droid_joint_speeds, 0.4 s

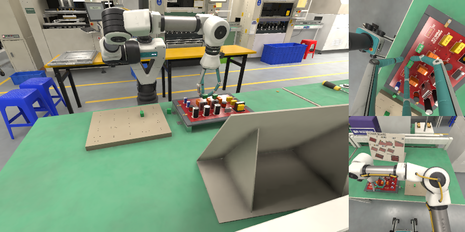R joints 137 -2 -93 87 127 -87 90, 529 200 42, -18 2 -98, 98 -5 -18, 24, tips 0 -17 200, 17 9 200, -16 9 200. Torso joints 112. Base. Camera 1229 -176 398, -81 26 -53, 30 95 0

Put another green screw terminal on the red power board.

[-0.02, -0.01, -0.01, 0.01, -0.02, 0.02, 0.00, 0.95, 0.000, 0.000, 0.000, -0.003, 0.000, 0.000, 0.003, -0.001, -0.001, 0.000, 0.000, 0.000, 0.000]
